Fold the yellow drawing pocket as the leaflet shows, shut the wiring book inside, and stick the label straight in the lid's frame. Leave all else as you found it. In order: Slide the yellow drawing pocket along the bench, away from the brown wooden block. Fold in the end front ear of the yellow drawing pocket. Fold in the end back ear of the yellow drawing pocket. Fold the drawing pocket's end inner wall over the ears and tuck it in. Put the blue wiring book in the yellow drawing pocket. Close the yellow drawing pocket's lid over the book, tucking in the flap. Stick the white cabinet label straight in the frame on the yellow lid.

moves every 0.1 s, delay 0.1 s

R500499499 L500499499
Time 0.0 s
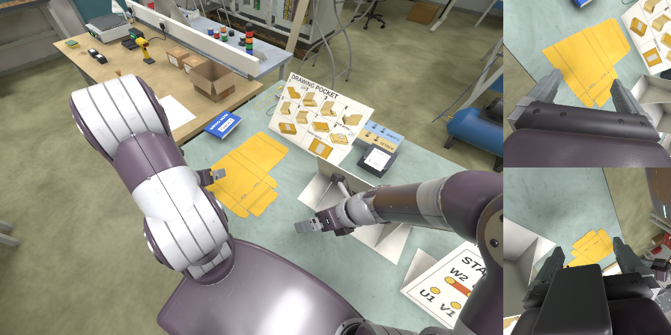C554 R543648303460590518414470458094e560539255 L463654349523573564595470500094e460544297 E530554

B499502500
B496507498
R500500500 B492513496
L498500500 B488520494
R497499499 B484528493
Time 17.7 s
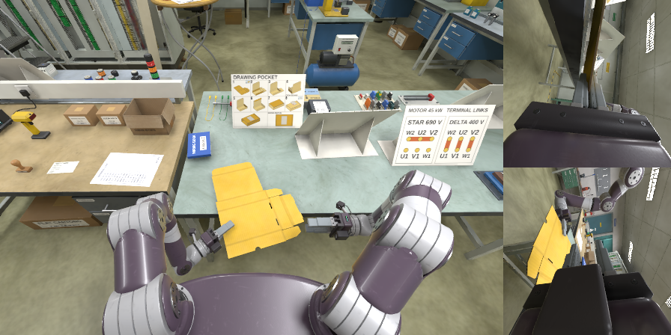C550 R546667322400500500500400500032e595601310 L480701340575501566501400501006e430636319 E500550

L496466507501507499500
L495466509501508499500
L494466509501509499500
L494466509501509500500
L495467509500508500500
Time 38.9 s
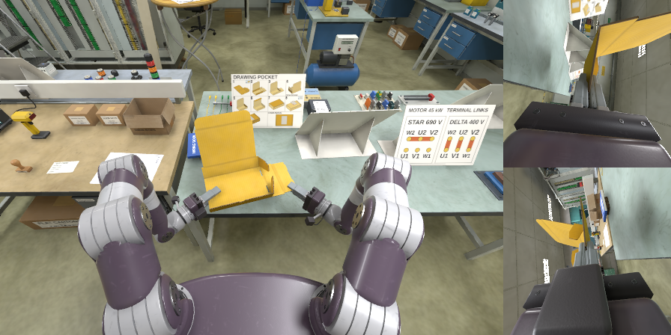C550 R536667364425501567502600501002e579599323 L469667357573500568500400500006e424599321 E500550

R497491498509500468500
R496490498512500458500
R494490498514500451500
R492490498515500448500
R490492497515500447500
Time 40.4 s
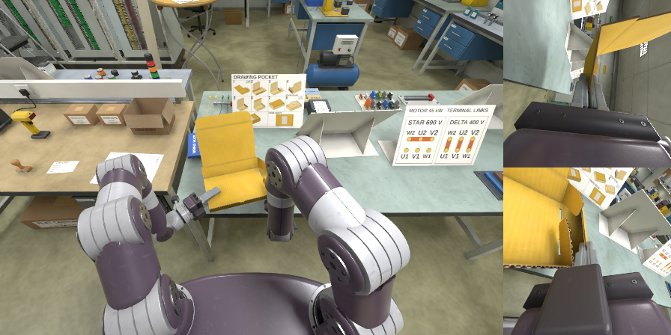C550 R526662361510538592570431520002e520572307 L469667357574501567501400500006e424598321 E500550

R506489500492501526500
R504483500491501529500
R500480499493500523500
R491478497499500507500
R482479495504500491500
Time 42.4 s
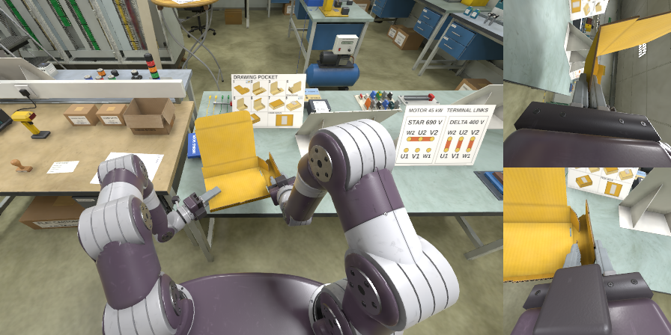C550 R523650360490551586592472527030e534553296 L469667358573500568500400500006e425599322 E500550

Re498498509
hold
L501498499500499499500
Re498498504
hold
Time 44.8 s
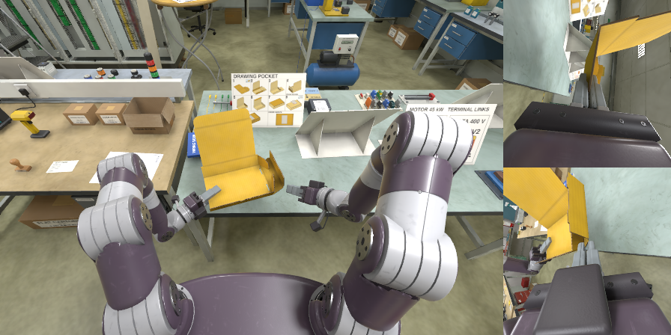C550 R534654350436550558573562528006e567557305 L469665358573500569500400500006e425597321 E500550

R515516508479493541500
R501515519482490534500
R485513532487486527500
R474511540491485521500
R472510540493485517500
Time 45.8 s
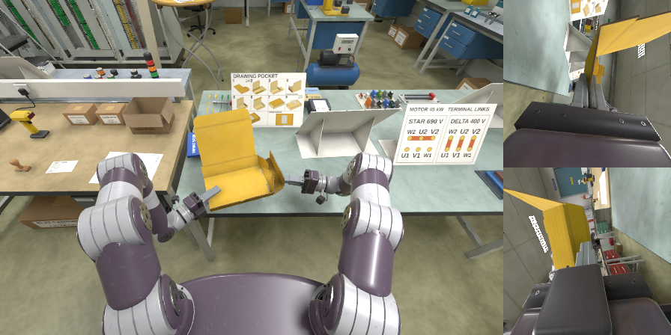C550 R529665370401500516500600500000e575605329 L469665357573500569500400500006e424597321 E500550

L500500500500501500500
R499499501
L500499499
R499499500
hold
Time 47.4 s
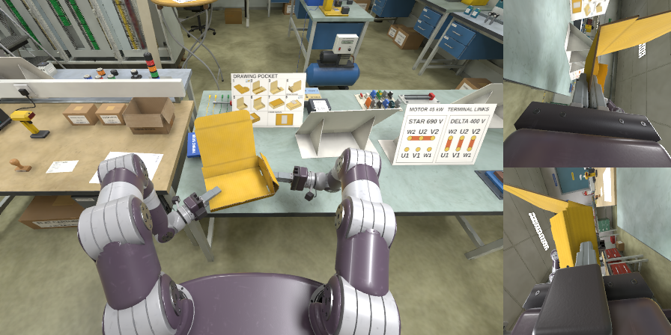C550 R518662371401499513499600500000e568603332 L470667357573501569500400501006e425599322 E500550

R500516499501499498500 L507518495500496500500
R502515500502501496540 L509525494499495501500
R502512500504499490532 L510529494499495502500
R501511499507496484520 L511531493499495502500
R498515498510494478500 L511533492499494502500
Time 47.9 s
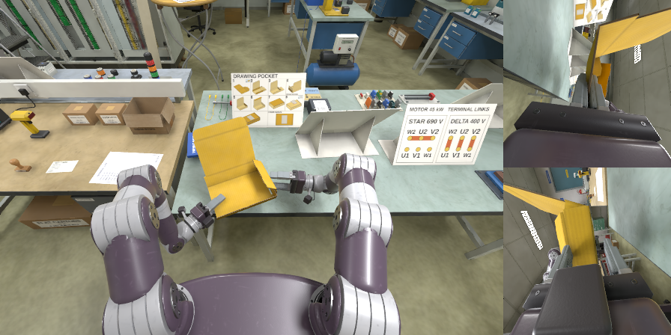C550 R518670371401505510506600503061e568607332 L473678355567498574497400500007e429612323 E500550

R497520497512494473500 L511533491500493501500
R497525496513494471500 L511532491500494501500
R498529497514494472492 L511529492499495501500
R499530497514495474500 L510526493499496501500
R501529498513496476489 L509523494500497501500
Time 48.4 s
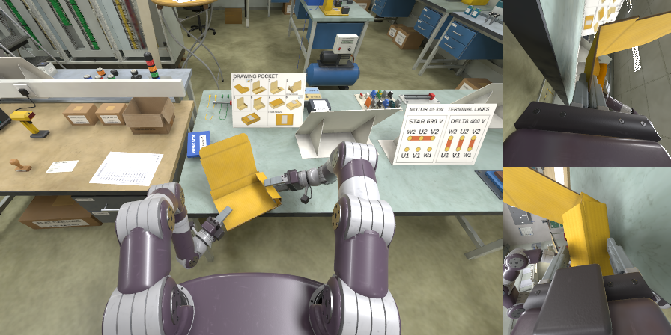C550 R517682370412547506547584526068e562596332 L478695351558498582498400500006e441630323 E500550

R502524499512497478500 L507518495501497500500
R502519500510497482493 L505512496500497499500
R502513499506498489500 L504507498
R501509499 L503504498501500498500
R501506500 L502502499
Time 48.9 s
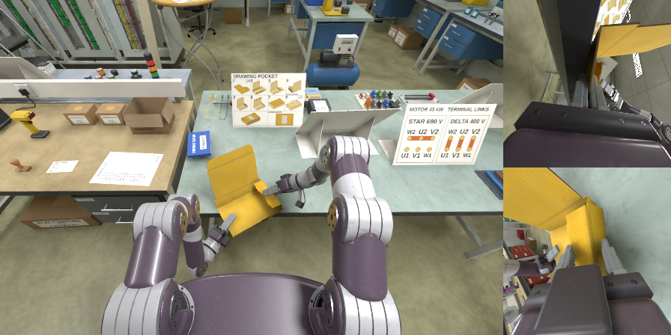C550 R518693371431571513568558544051e555591331 L482704349553500585499400501007e449639321 E500550

hold
hold
hold
R500500500503501498496
R501500500506502496500
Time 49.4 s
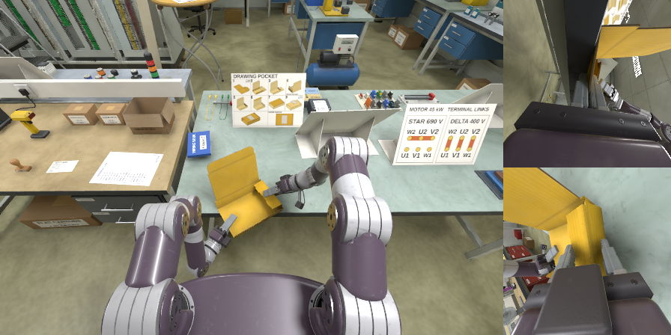C550 R518694371432572513569558544051e555591331 L482705349553500585499400500006e450641321 E500550

R501503500508502492500
R500507499509501488494
R501511499508500487500
R502516499507500487491
R502519500509501483500
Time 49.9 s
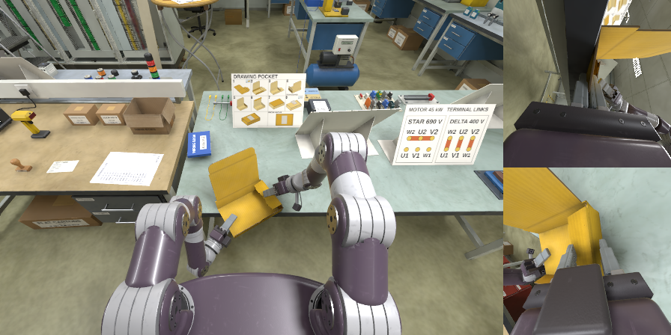C550 R519694372443579525577540550037e552586330 L482705350553500585499400500006e450641322 E500550

R502512502511501481490
R504507501510501482500
R505507501508500485490
R506506502508500486490
R507505502508501485490
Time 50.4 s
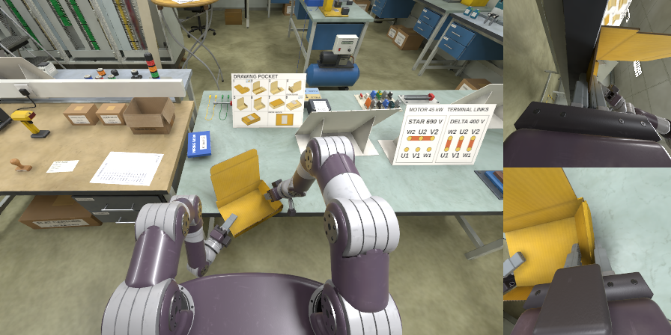C550 R520699372466586539584509554027e543585325 L482705350553500585499400500006e451640322 E500550

R507503502506501488490
R506502501504501491490
R505501501
hold
hold
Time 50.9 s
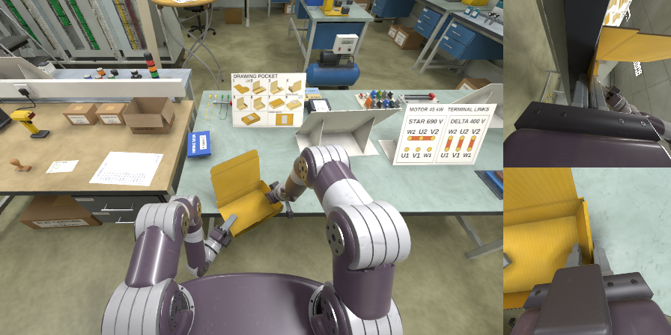C550 R520699372476586545584495554025e538586318 L482705349554499584499400500006e450640321 E500550

R503500502501501498490
R503500502501501498490
R501500501501501499491
R501500501501501499491
R501500501501501499492
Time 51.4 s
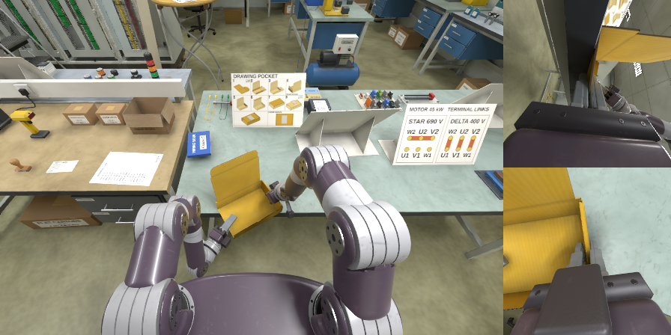C550 R521699372478587544584494554015e538586318 L482705349554500584499400500006e449640321 E500550

R501500501502501499493
R501500501502501500493
R501500501501501500493
R501500501501501499494
hold
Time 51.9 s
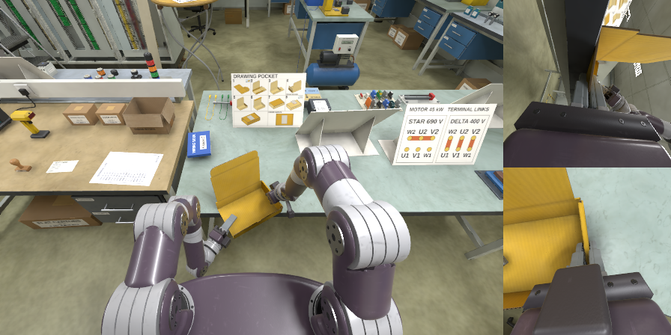C550 R521699372477587544584494554012e538586318 L482705349554500584499400500006e449641321 E500550

hold
hold
hold
hold
L500498500500499499527
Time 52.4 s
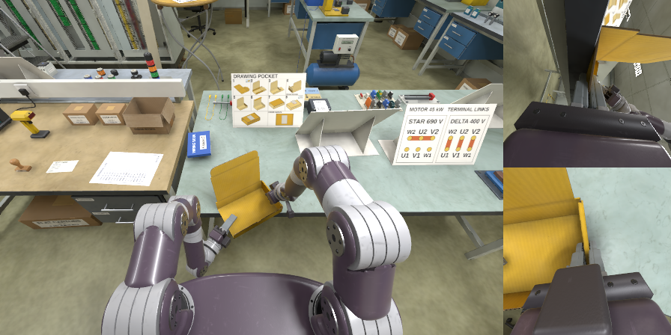C550 R521699372478587545584493554012e538586318 L482705349554500584499400500006e449640321 E500550

hold
hold
hold
L500500498
L493500487
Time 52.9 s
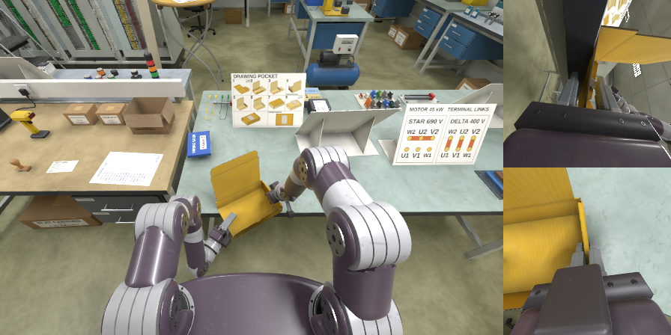C550 R521699372478587545584493554012e538586318 L482705349553499585498400500033e450640321 E500550

L481500470
L473499458500500501500
L471498455500500501493
L479487468495499503500
Re500502499 L491471487488499508491e474455505
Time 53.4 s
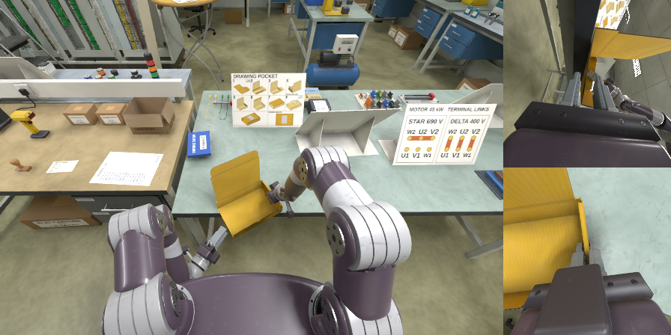C550 R521699372478587545584493554012e538586318 L471704332552501585500400502026e430643313 E500550

R501499501 L503460505484499511500
L512458516483499511492
L522464524488499508500
L531474531494499504497
L538482537499500501500
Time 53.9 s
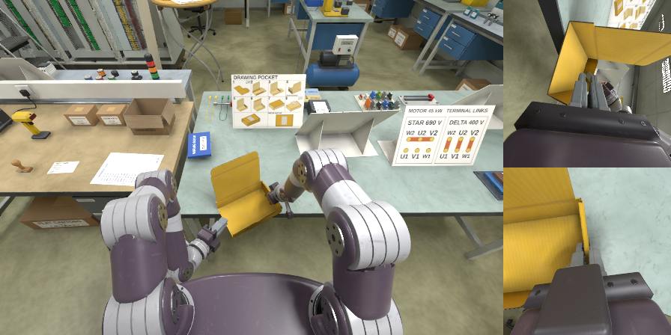C550 R521701372478586545584493553012e538588318 L475688338548531582515405527002e438614323 E500550

L540485539501500500495
L539490539
L538496538
L539500540
L539502540
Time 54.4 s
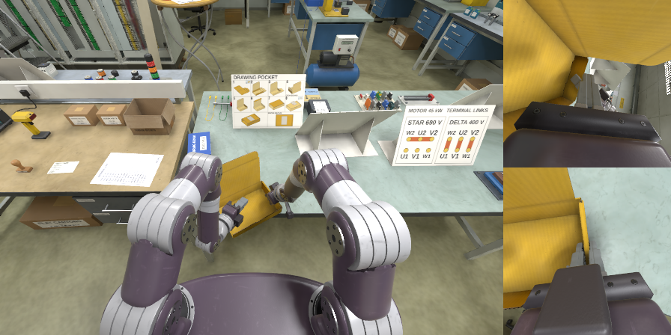C550 R521701372478586545584493553012e538588317 L495684359548531582515405527000e469600325 E500550

L538503540
L538503540
L533506534
L526511526
L516510515
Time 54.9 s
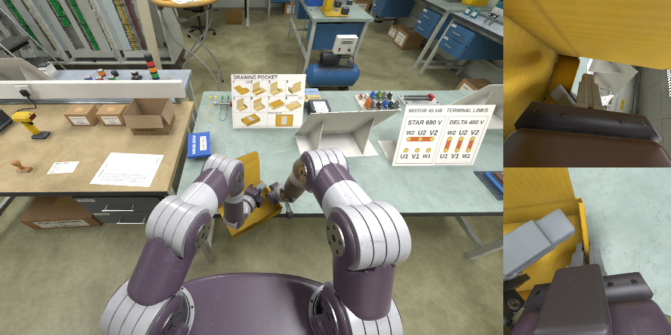C550 R521701372478586545584493553012e538588317 L514687379548530583515405526000e482601324 E500550

L507504506
hold
hold
R499499499501501499509 L501504504
L501507504
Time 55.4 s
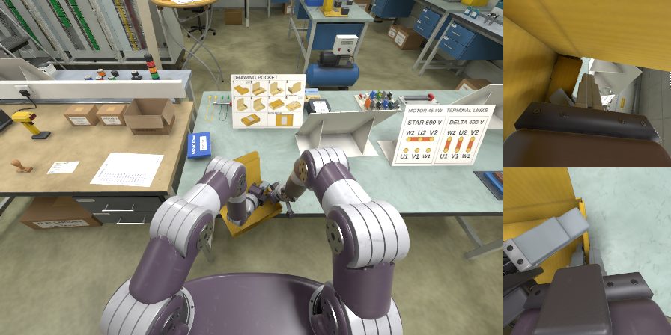C550 R521701373477586545584494554012e538588318 L516689381549531581515405527000e483603324 E500550

L501509503
R499499499501500498500 L502508503
L502509503
L502511503
L501514503
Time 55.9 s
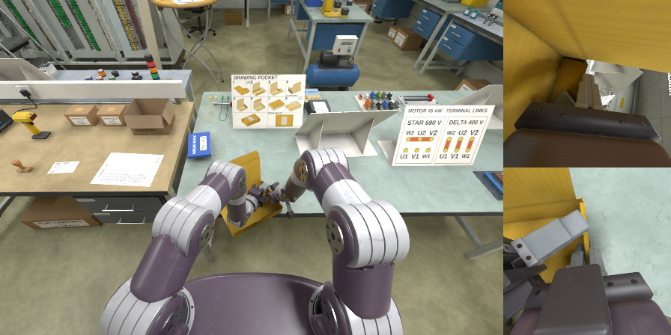C550 R521701373477586545584494554013e539588319 L516692382550529582514404526000e483607326 E500550

L501516503
R498499498500501499509
L501514502
R499499499
hold
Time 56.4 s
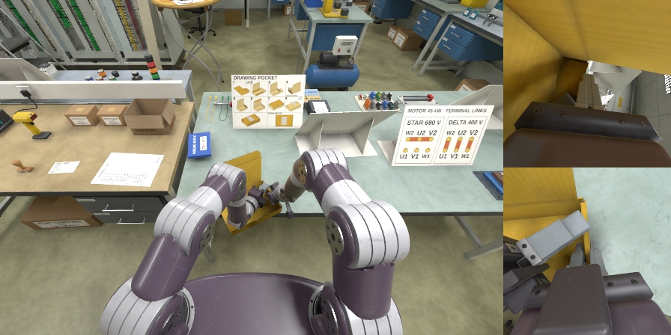C550 R521701374478586546584493554014e538589319 L516693383549527583513404523000e484610326 E500550

hold
R499500499500500500515 L501514502
R499500499500500500510
hold
hold
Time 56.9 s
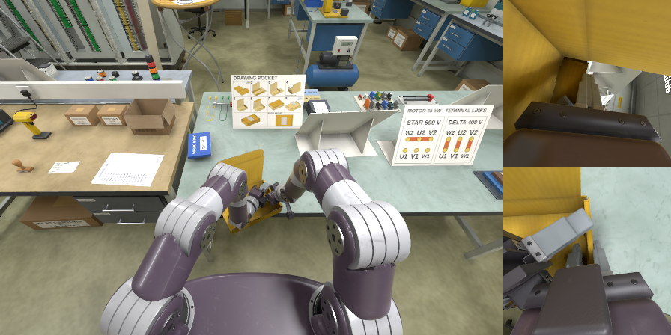C550 R521701373478586546584493554024e538588319 L517693383549526583513403523000e484610326 E500550

hold
hold
hold
hold
L498512500
L498506500
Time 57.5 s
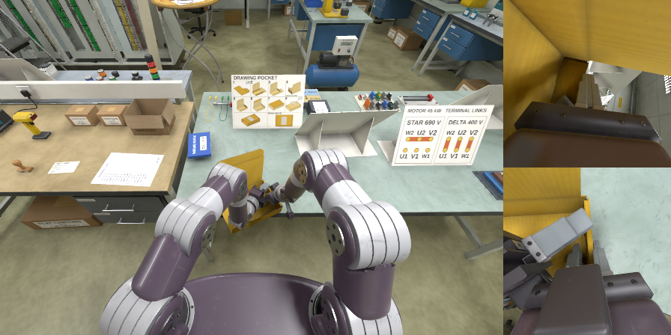C550 R521701373478586546584493554024e538588319 L517693383549526583513404523000e484610326 E500550

L499499500
L499492500
R500502502500501499500 L500486500
L501486500
L502489499
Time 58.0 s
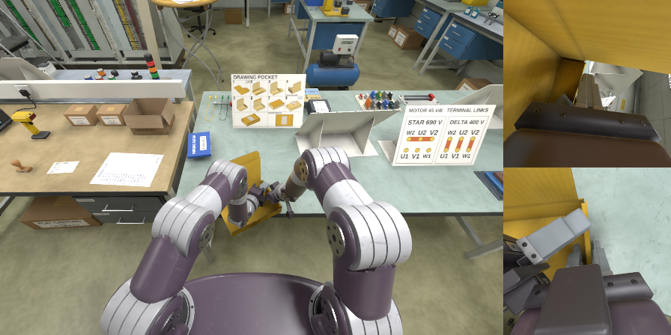C550 R521700372477586545584495554024e538587317 L516691382548530583516404525000e484606324 E500550

hold
hold
R504489494 L491486487497499499514
R508474486502500497505 L480480473497499499510
R508468484502496498500 L475480464
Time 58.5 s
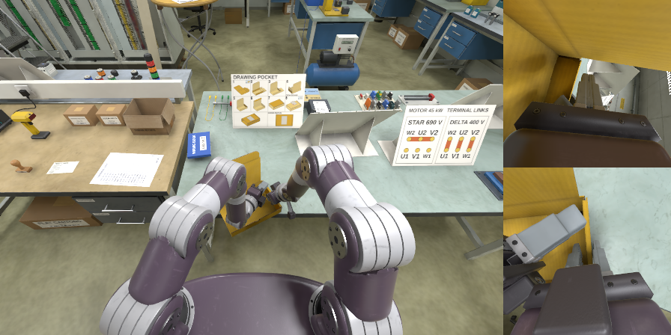C550 R522697369477587544584495554024e539584316 L514687378548529583515404525013e483604323 E500550

R506473483501489500500 L475483465
R503485487501476501497 L475484467499500500504
R500497489501463503500 L474485468499500500507
R498502487500456504500 L472485469500498500500
R499503484500454505500e515504513 L468485471501496499500e482496503
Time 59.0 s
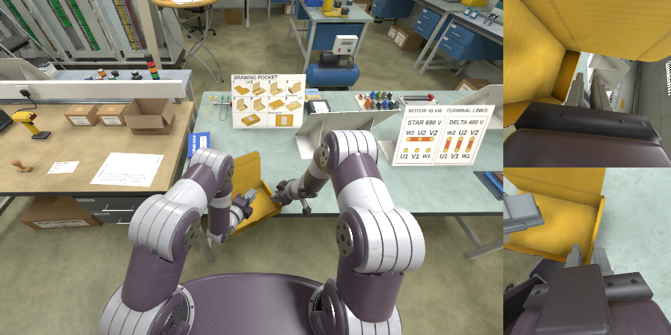C550 R524688363459585533556495583026e546574317 L500679361547532582516405528017e477593322 E500550

R501502482500454505500 L461488475502493499500
R503502481500454505500 L453491482503489499503
R504502482500455504505 L448494491504486499500
R503503483500457503500 L445497499504483499500
R497511485500467503500 L445500507504481499500
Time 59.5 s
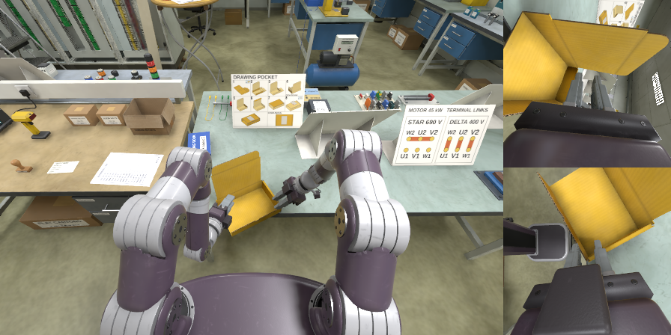C550 R524689354442581491478495597031e555581325 L477673352532528590510404526020e464593324 E500550

R489520486500479502497 L446502514504481500500
R484525488500490501500 L450504523504481500500
R483524490 L455506531504482500505
R487518493 L464507538503484499500
R493510496501501500472 L471508543502486499500
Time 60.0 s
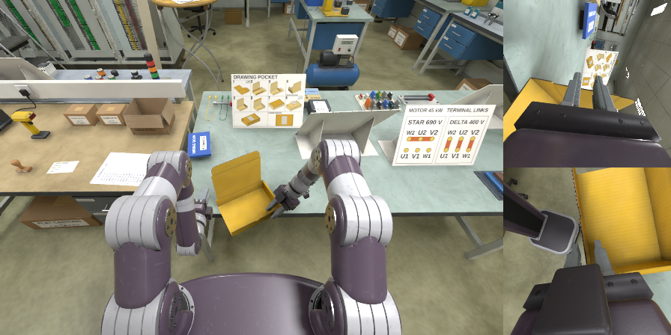C550 R518700348445579475453495588028e550592330 L452676363502522598501402522025e451598325 E500550

R497504498 L477508545501489500500
R499501499500500500500 L480507545501491500503
L482507546501492500500
R500501499 L484508548500494500503
R505500502500497500500 L487508547500496500500
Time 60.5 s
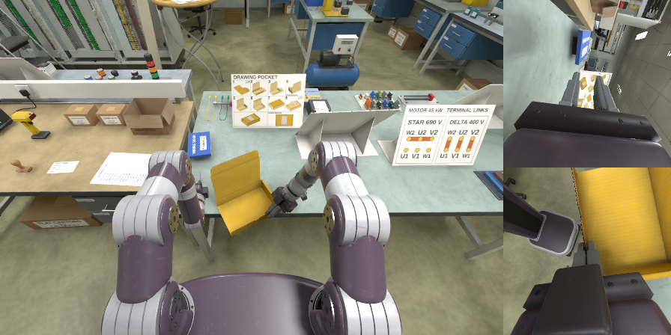C550 R517701348445580476453494588007e549594330 L441681388486519597497402518031e449601329 E500550

R512500507500493500500 L489508546500498500505
R520500514500489500500 L491508545
R526500518500487500500 L492507546499499500506
R524500515500488499500 L492507545
R517500510500491499500 L493507542
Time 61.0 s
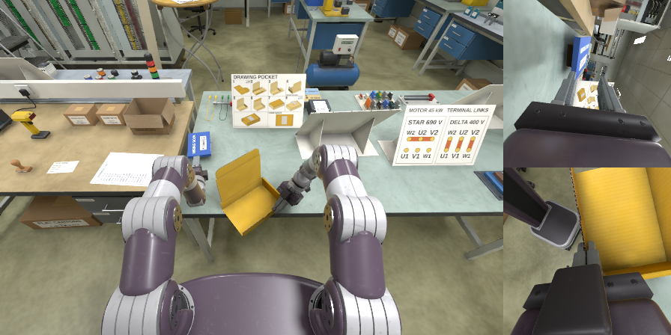C550 R526701354449579467439494579007e552599332 L436685412483518597497402518042e447609332 E500550

R508500505 L495504525
R503500501 L498500508
hold
R501500499500499500500
hold
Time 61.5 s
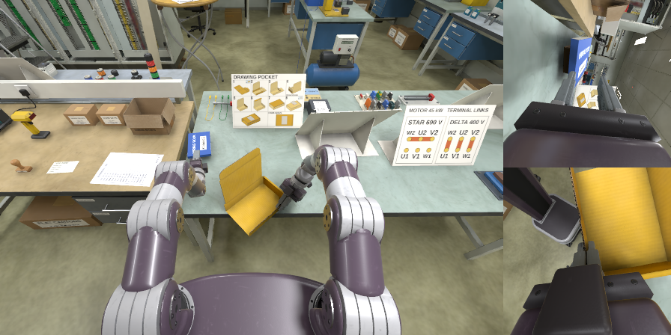C550 R529701356452580464435495576007e554602333 L434687422483519597497402518042e447615333 E500550

R500500499500500500500
hold
hold
L499510504
L498520510
L497522513501500500500
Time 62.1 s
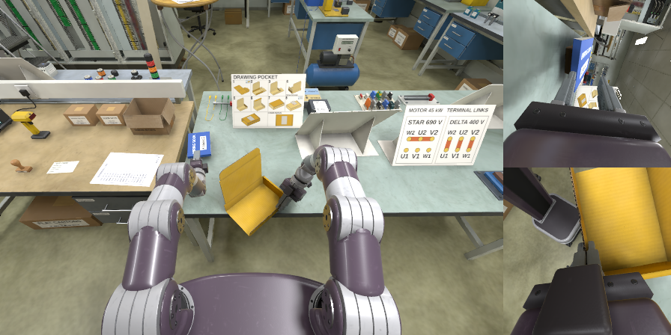C550 R529701356452580463434495575007e554602333 L434690423483519597497402519042e446617333 E500550

L497517514
L498510515
L497504516
L497502517
L497501516500500500472
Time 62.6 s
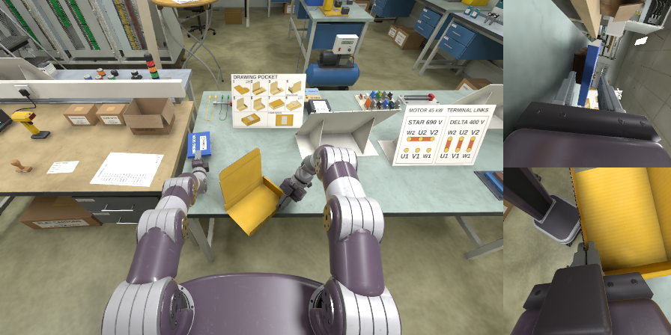C550 R529701356452580463434495575007e554602333 L432697432483518597496402518042e446632331 E500550

L498499509
L499496502502500501463
L500494499
L500496499502500500500
hold
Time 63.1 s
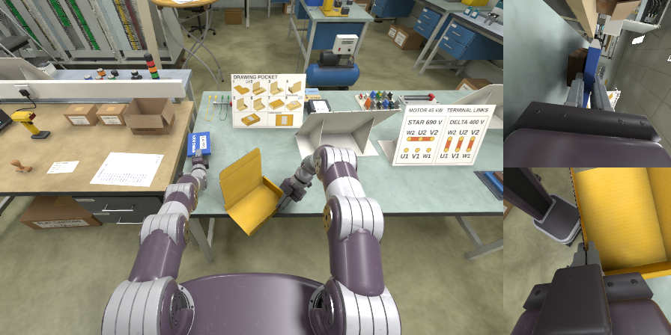C550 R529701356452580463434495575007e554602333 L432696436483515597497401515017e446639330 E500550

L500498498
L500491498500500500500
L500482497502500500500
L501472492504500501500
L503461485507500502500
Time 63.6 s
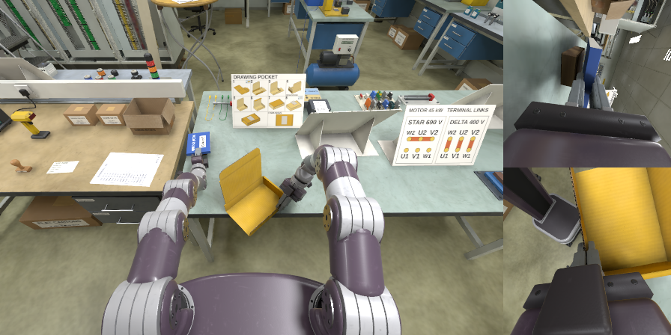C550 R529701356452580463434495575007e554602333 L432691435483512598497401512015e446635331 E500550

L505453474508500502500
L505450469508500501500
L504465479506500501500
L501485493
hold
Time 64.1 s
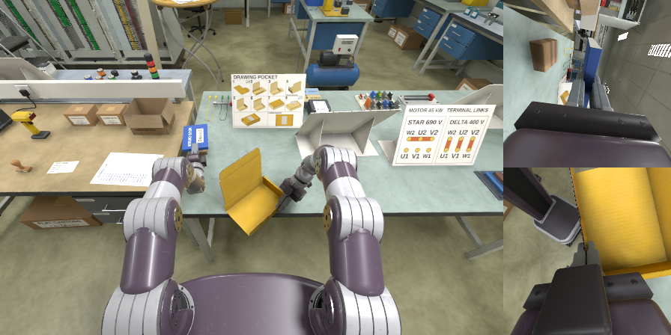C550 R529701356452580463434495575007e554602333 L434673423483503598500400503015e446611333 E500550

L500497500502500500500
hold
hold
L499500474502503500500
L498502449502506500500
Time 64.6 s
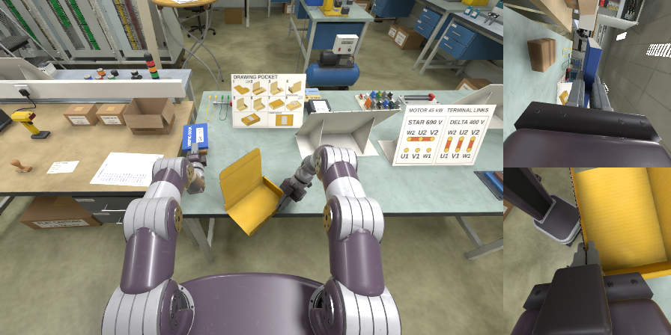C550 R529701356452580463434495575007e554602333 L434672422483501599500400501015e447611332 E500550

R500500499 L497503437501508500500
L497502438501508500500
L497503438502508500500
L497504438502507500500
L498504437501507500500
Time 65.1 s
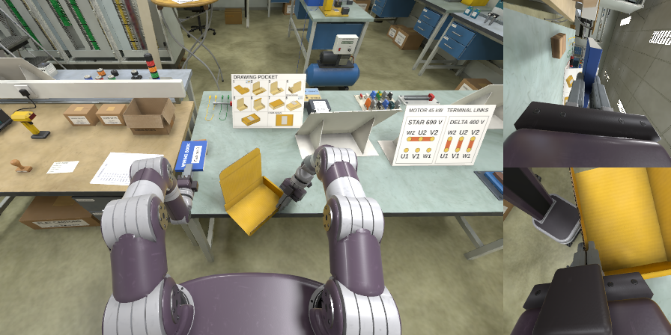C550 R529701356452579463434495575007e554602333 L433675390498500600500400500015e437606327 E500550

L498504436501507500500
Re500502499 L498503436502508500500e457515484
L498504437502508500500e452518478
L498504437502507500500e449519465
L499505436501507500500e447519451
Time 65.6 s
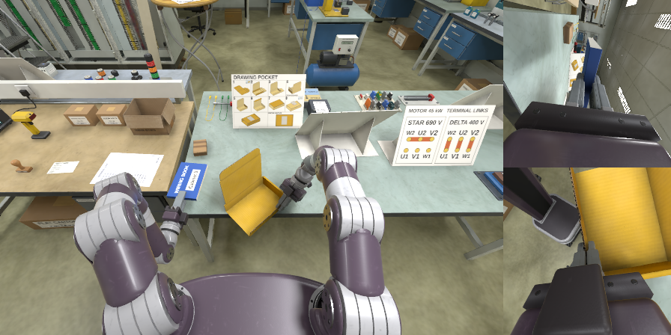C550 R529701356452579463434495575007e554603333 L432678357512500599500400500015e417612317 E500550

L503505437501509500500e446518439
L509505437502512500500
L519505439502516500500
L530505440501520500500
L540505445501523500500
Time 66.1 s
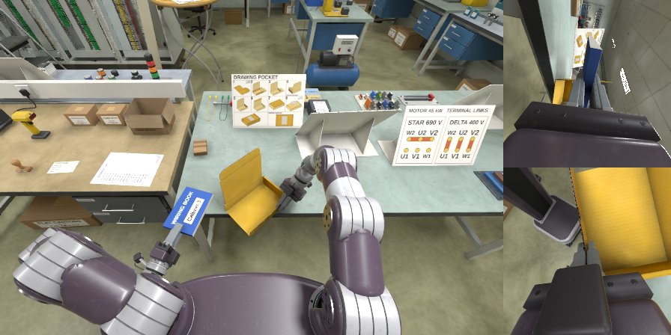C550 R529701357452580463434495575007e554603333 L437681325535499594500400499015e391620284 E500550

L547505454501525500500
L552506480500522500500
L555507507500517500500
L555507526501512499500
L551506535501509499500
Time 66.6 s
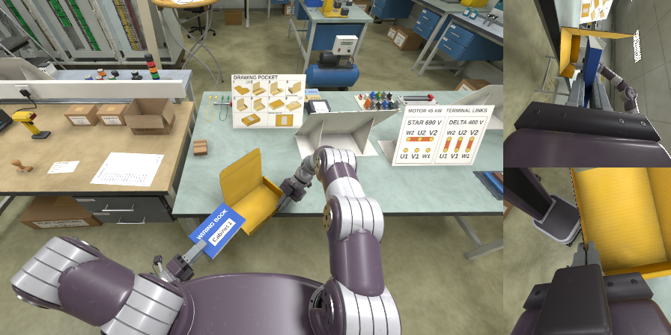C550 R529701357452580464434495575007e554603334 L462685315566499575500400499015e391625281 E500550

L549506538500507500500
L546506538500506500500
L530506536501504500500
L511507532
L500514524
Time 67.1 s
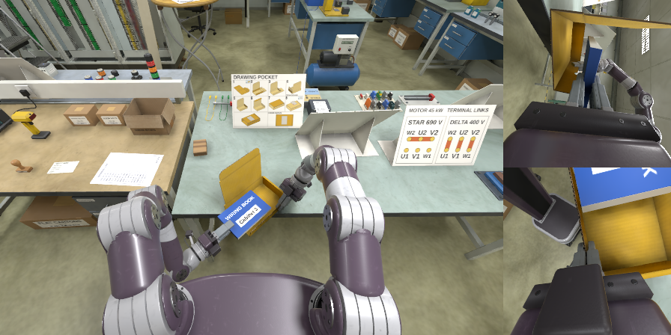C550 R529701356452580464434495575007e553602333 L482689335573500568500400499015e428626318 E500550

L499522516
L501527509
L502527503
L501520500
L500512498500500500520
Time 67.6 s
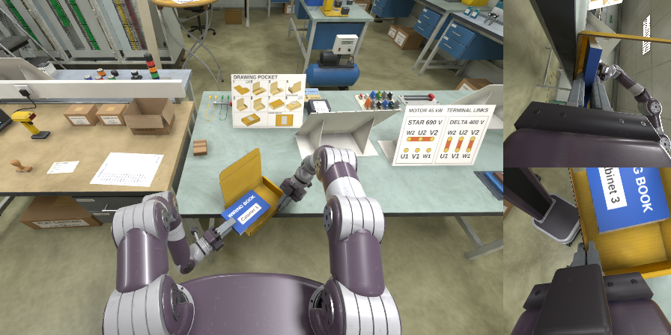C550 R529701356452580464434495575007e554602333 L483701341573499568500400499015e434635320 E500550

L500505498
hold
hold
L498500498
L487500488e479502494
